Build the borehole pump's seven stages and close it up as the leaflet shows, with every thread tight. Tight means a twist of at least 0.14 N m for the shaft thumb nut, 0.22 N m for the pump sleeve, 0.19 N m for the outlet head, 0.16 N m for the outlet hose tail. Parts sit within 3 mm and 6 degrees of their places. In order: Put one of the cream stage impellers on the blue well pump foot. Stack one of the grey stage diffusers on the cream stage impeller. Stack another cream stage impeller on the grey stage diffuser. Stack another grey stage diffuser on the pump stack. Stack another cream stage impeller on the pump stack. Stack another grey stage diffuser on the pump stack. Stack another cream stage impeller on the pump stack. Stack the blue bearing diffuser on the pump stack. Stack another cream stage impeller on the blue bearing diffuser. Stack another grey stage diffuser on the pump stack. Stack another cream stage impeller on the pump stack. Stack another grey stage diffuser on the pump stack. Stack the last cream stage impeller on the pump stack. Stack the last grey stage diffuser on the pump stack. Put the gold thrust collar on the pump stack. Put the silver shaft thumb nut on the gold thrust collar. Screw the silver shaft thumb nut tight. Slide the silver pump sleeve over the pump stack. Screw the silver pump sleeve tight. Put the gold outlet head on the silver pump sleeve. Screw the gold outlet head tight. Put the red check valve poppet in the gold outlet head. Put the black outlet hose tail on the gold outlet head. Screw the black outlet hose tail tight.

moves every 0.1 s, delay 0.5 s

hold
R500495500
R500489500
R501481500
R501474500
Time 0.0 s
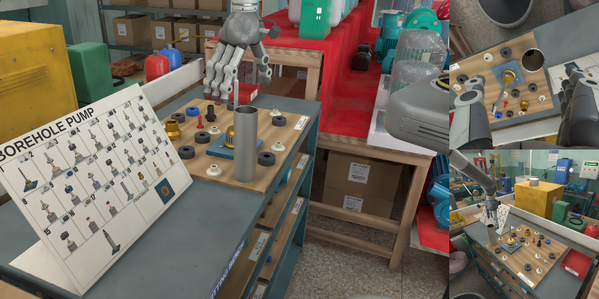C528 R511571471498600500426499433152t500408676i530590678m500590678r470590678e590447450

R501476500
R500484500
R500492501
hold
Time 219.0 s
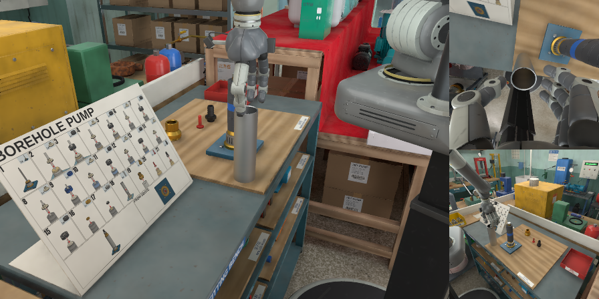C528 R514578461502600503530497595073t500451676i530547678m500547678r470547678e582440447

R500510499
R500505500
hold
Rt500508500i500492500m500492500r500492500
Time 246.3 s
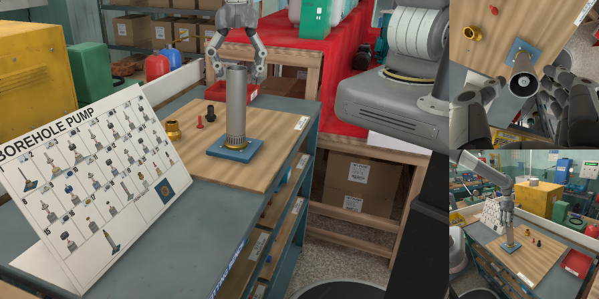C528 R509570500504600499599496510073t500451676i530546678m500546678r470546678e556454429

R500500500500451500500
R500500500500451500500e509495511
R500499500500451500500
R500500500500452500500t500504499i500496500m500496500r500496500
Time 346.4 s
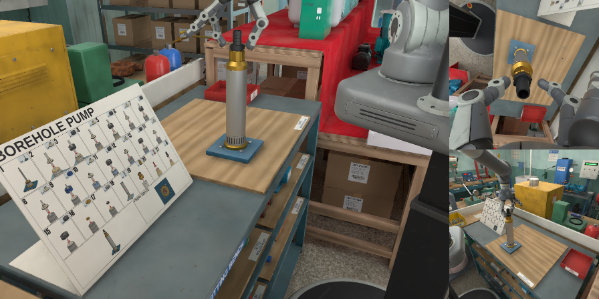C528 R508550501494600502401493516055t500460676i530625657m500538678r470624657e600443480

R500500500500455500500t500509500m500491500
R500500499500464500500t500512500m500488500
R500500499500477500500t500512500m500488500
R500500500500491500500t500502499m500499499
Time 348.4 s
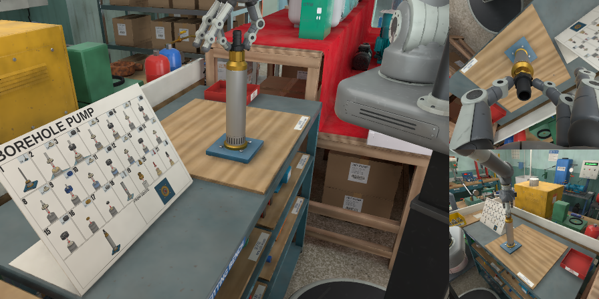C528 R508551502494600499406494467036t500468676i530603673m500527677r470603673e602446489

R499500500500549501500e495498491
R498500500500548500500
R498500500500548500500
R499500500500547500500
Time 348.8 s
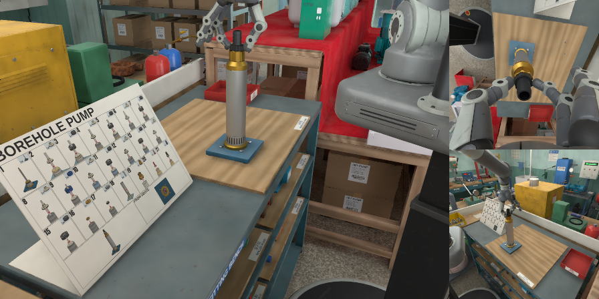C528 R508551502495600504411494545036t500468676i530597675m500527677r470597675e598442477

R499500500500544500500
R499500501500540500500
R499500501500534500500
R499500501500528500500
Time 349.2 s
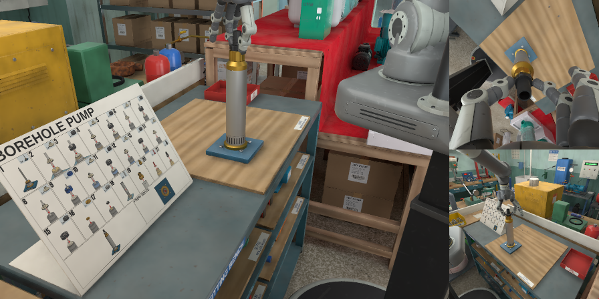C528 R509552502499600506467494594036t500468676i530595676m500527677r470595676e595441472

R499500501500526500500e498501504
R499500501500526500500
R499500501500526500500
R499500501500527500500
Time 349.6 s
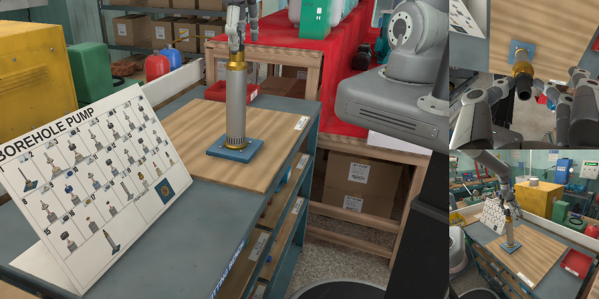C528 R509552501503600505534494594036t500469676i530595676m500527677r470595676e592441471

R499500501500527500500i500499500m500481494
R500500501500527500500
R500500501500527500500
R500500500500527500500
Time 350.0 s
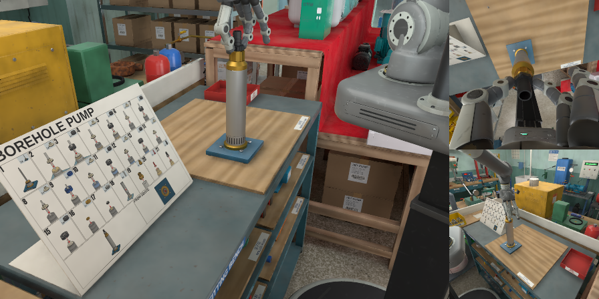C528 R509552501505600504570494571036t500469676i530595676m500528678r470595676e591441471

R500500500500527500500
R500500500500527500500
R501500500500527500500
R501500498500527500500e500501502
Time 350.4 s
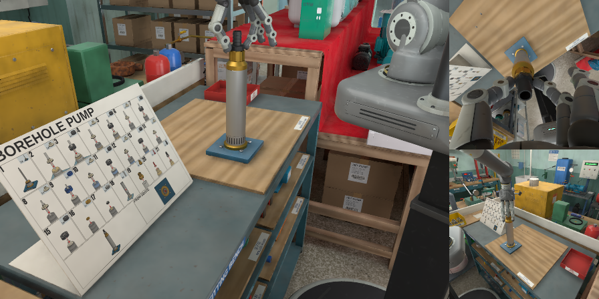C528 R509552500506600502592494538036t500469676i530594677m500528678r470595676e590441471

R500500497500528500500
R500500500500526500500
R501500501500516500500
hold
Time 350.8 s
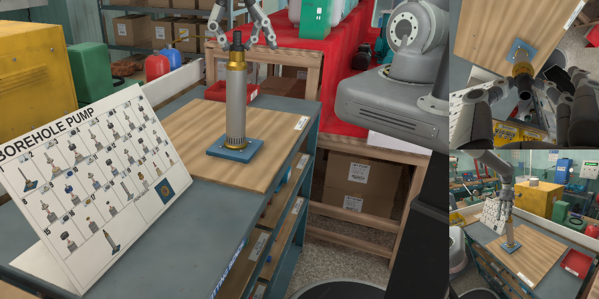C528 R509552501506600499600494497036t500469676i530594676m500529678r470595676e589441471

hold
Rt500510497m500485495
Rt500503499m500495499
R502500503500500500500t500499500m500501500
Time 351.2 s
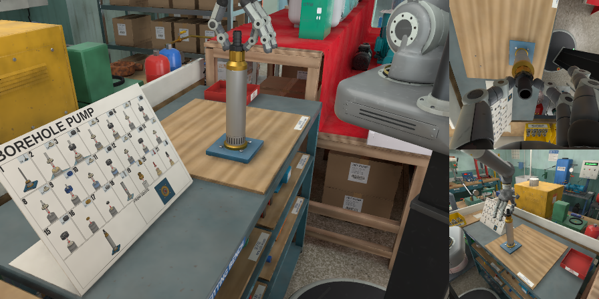C528 R508552499505600497591494458035t500469676i530594676m500528678r470595676e589441471

R502499503
R501492502t500499500m500502500
R501484501m500501500
R501473500t500495500i500504498m500505500r500504498
R501466499t500496500i500516492m500504500r500515492
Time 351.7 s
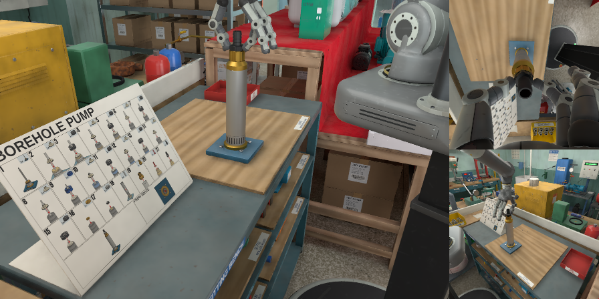C528 R508552499505600496589494454036t500469676i530594676m500528678r470595676e589441471

R505469497t500488500i500520489m500511500r500517491
R512475494t500497500i500519488m500503500r500516490
R524483488t500490500i500514490m500509500r500514490
R533489482500500499500t500496500i500510492m500504500r500512491
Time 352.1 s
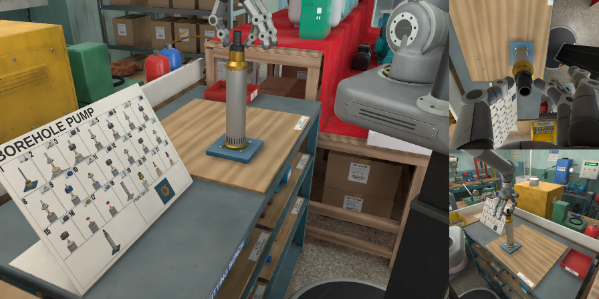C528 R508549500505600496589494454040t500467676i530594676m500530678r470595676e590441469

R534492481t500489500i500506495m500511500
R529494484t500497500i500503497m500503500r500504497
R520497490t500491500i500502498m500509500
R512498495
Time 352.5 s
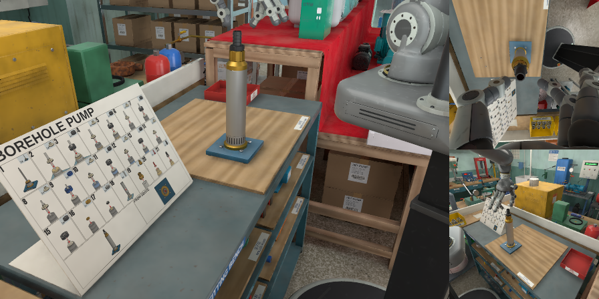C528 R511535499505600496589494454056t500459676i530614666m500538678r470612667e594439461

R506499498i500504496
Ri500504496r500502498
hold
hold
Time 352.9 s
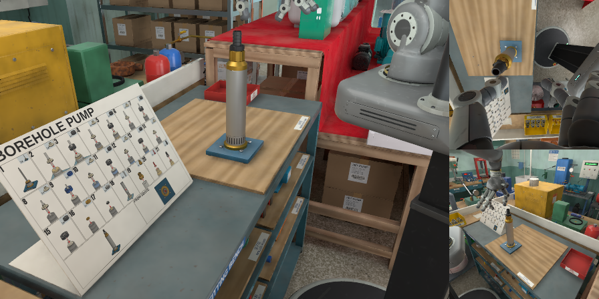C528 R525531491505600497589494454071t500452676i530624658m500546678r470624658e603438442

Ri500504496
hold
hold
hold
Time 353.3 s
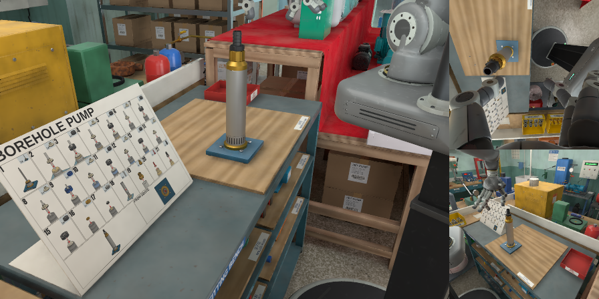C528 R528530489505600496589494454083t500446676i530622659m500552678r470623659e605438438

hold
hold
hold
hold
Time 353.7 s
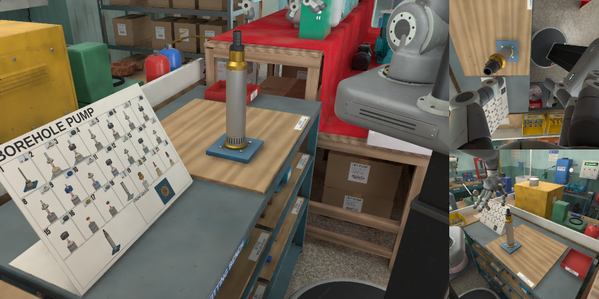C528 R528530490505600496589493454083t500446676i530622659m500552678r470623659e604438438

hold
hold
hold
hold
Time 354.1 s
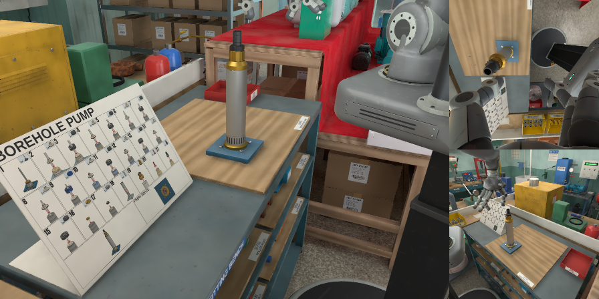C528 R528530490506600496589493454083t500446676i530622659m500552678r470623659e604438438

done
